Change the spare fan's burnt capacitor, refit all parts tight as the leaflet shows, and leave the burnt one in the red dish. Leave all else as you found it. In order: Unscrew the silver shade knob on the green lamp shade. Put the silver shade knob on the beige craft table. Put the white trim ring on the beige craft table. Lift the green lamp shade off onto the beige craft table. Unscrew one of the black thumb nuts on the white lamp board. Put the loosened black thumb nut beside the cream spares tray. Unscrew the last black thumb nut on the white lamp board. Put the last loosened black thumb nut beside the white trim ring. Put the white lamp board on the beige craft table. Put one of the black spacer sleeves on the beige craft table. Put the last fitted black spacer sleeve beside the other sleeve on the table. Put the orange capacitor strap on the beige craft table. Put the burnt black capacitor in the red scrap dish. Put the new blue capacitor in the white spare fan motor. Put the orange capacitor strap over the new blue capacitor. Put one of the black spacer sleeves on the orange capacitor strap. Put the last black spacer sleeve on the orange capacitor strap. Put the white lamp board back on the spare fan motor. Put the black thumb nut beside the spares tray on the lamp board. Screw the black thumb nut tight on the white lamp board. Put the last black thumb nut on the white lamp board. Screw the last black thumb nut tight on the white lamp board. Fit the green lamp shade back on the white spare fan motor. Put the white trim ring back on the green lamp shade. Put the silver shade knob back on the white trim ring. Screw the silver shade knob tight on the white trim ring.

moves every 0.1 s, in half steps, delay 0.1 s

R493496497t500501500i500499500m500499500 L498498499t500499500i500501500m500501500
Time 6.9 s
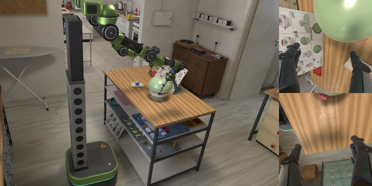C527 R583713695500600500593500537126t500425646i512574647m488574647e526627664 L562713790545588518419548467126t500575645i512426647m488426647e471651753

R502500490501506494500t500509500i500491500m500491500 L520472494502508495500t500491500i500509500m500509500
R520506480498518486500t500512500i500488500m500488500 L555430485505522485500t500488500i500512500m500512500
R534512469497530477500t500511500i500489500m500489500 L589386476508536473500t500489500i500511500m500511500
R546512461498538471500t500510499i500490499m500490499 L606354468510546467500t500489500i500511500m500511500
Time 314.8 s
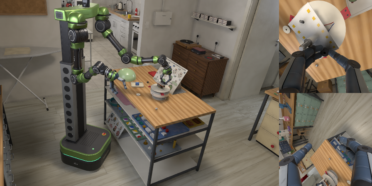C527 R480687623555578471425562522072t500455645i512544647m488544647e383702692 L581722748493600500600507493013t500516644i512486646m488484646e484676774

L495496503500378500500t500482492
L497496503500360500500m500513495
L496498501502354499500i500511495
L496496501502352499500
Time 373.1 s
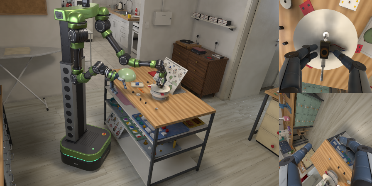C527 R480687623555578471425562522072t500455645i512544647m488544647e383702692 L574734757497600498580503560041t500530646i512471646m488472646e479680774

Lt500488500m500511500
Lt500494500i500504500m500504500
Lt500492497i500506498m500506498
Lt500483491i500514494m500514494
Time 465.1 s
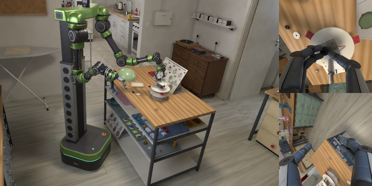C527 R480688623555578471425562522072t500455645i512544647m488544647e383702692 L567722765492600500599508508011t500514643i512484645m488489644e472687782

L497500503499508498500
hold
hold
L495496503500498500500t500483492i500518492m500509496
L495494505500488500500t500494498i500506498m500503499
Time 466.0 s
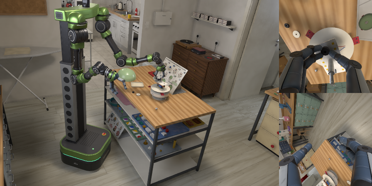C527 R480688622555578471425562522072t500455645i512544647m488544647e383702692 L567722766493600498597507522016t500518644i512483645m488487645e472687781

L497496505501346498500i500501500
L497496503502352499500i500501500
L499496502504384499500t500497499m500501499
L501496502504424499500
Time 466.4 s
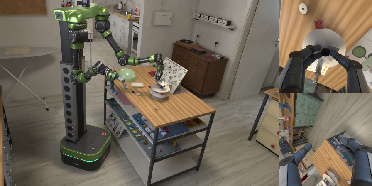C527 R480687623555578471425562522072t500455645i512544647m488544647e383702692 L566722767496600492552509585019t500519644i512482645m488484645e477683778

L501498502502458499500t500497499m500502499
L499498502500478500500
L498498501500490500500m500503499
Lt500498499
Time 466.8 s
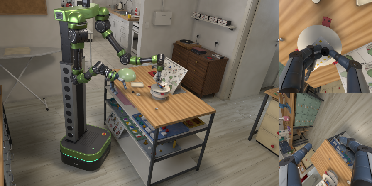C527 R480688623555578471425562522072t500455645i512544647m488544647e383702692 L567722767499600493520507598018t500518643i512482645m488484645e481679776

hold
Lt500498499m500504499
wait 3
L496498501t500504502i500500502m500497502
L497496503500502500500t500505502i500501502m500496502
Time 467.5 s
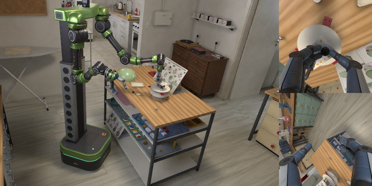C527 R480688623555578471425562522072t500455645i512544647m488544647e383702692 L567722767499600493519507598017t500518643i512482645m488485645e481679776

Li500502501
L497498503500504500500t500501501i500499500m500499500
L498498501500504500500t500487496i500509497m500510497
L498498501500514500500t500498500i500503500m500503500
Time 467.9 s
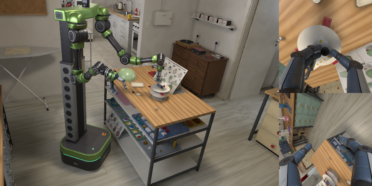C527 R480688623555578471425562522072t500455645i512544647m488544647e383702692 L567721767499600493520507598022t500522645i512483646m488482646e481679776

L498498499500554500500t500497501m500498501
L500498500500600500500t500493498i500506498m500506498
L498500501500634500500t500479490i500516493m500516493
L500498500500652500500t500473485i500520490m500522490
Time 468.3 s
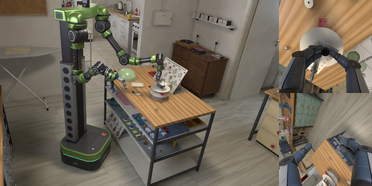C527 R480688623555578471425562522072t500455645i512544647m488544647e383702692 L567721767496600493550508586015t500517645i512486646m488485646e479681777

L499498498499660498500t500477488i500516492m500518492
L499496498499654496500t500478489i500516493m500519492
L499496498499614496500t500478490
Li500515494
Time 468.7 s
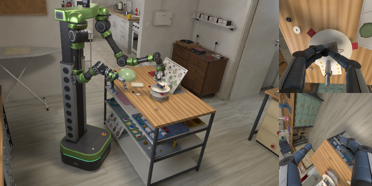C527 R480688623555578471425562522072t500455645i512544647m488544647e383702692 L567722766492600499597509521012t500516644i512488645m488485645e473686781

L498496499499528496500
Lt500479490m500518493
hold
Lt500480491i500515494
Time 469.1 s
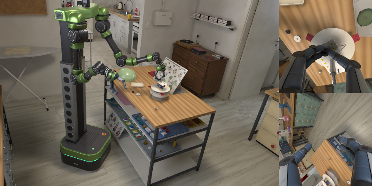C527 R480688623555578471425562522072t500455645i512544647m488544647e383702692 L567722766493600500600507502012t500516644i512488645m488485646e471688783

Lt500485494i500511496m500513495
L496496499500498500500t500495498i500504498m500505498
L496496499500490500500t500501500i500499500m500499500
L496498501500460500500t500502500i500498500m500498500
L496498501500424500500t500502500i500497500m500497500
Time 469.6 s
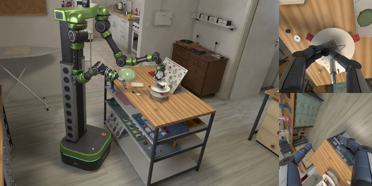C527 R480688623555578471425562522072t500455645i512544647m488544647e383702692 L567721766493600500600507505016t500518644i512487646m488484646e471688783

L497498503500396500500m500497500
L497498503500382500500i500498500m500498500
L499498502502378499500t500500499
L499498502502378499500
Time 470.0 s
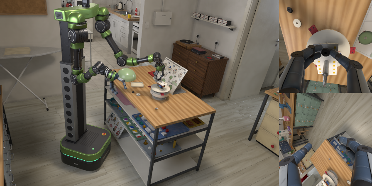C527 R480688623555578471425562522072t500455645i512544647m488544647e383702692 L566721766494600495583508555020t500520644i512484646m488481646e473686780

L499498502502378499500
L498496501502384499500i500497500m500499500
L499496502502414499500t500501501i500496500m500498500
L499496502502450499500t500502502i500496501
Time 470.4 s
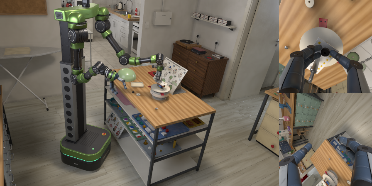C527 R480688623555578471425562522072t500455645i512544647m488544647e383702692 L566721767498600493533508594021t500520643i512482646m488481646e479681777

Li500497501m500498501
hold
Lt500501500
Li500499500
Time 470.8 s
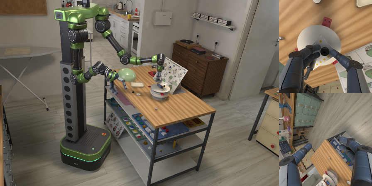C527 R480688623555578471425562522072t500455645i512544647m488544647e383702692 L566721767499600493519507598026t500522645i512479646m488478647e481679776

Lt500496500i500504500m500505500
Li500505500m500506500
L498498501500502500500t500496500m500506500
Lt500499500i500501500m500501500
L498500501500504500500t500494498i500504499m500506498
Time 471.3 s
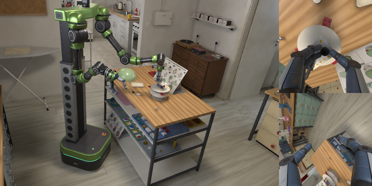C527 R480688623555578471425562522072t500455645i512544647m488544647e383702692 L567721767499600493519507598018t500519645i512483647m488483647e481679776

L496500501500504500500t500488495i500509497m500510496
L498500501500514500500t500492497i500506498m500507497
L498498501498552501500t500491497i500506498m500508497
L498498499498598501500t500490496i500507497m500509496
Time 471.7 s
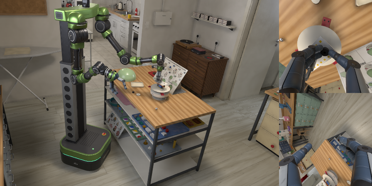C527 R480688623555578471425562522072t500455645i512544647m488544647e383702692 L567721767498600493524507597014t500516644i512485646m488484646e481679776

L498498499500636500500t500488495i500508496m500510496
L498498499499654498500t500486494i500509496m500511496
L498498499501660498500t500483493i500511496m500513495
L498496499499654496500t500480491i500512495m500515494
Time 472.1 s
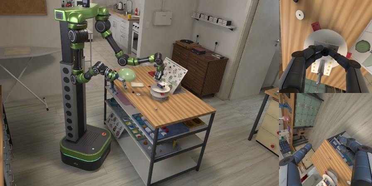C527 R480688623555578471425562522072t500455645i512544647m488544647e383702692 L567722766493600495580509559013t500516644i512487645m488485646e475684779

L498496499501614496500t500480490i500512495
L498496499499568496500
Lt500481491
hold
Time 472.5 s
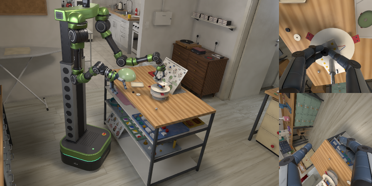C527 R480688623555578471425562522072t500455645i512544647m488544647e383702692 L567722766493600500600507505012t500516644i512487645m488486646e471688782

hold
hold
L496496501500498500500t500485494i500509497m500511496
L496496501500490500500t500495498i500503499m500504499
L496496501500458500500t500501500i500499500m500499500
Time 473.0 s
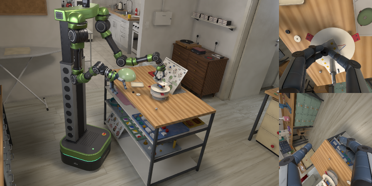C527 R480688623555578471425562522072t500455645i512544647m488544647e383702692 L567722766493600500600507502012t500516644i512487645m488486646e471688783

L494498502500424500500t500502500i500498500m500498500
L497498503500396500500t500502500i500497500m500497500
L497498503500384500500i500497500
L499498502502378499500
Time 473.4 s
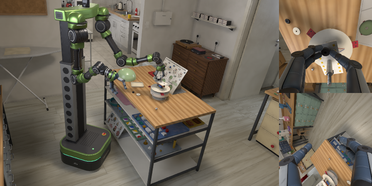C527 R480688623555578471425562522072t500455645i512544647m488544647e383702692 L566721766493600497594508533018t500520644i512485645m488483646e472687781

L499498502502376499500
L499498502502376499500
L498496501502382499500i500499500m500498500
L499496502502414499500t500501500i500498500
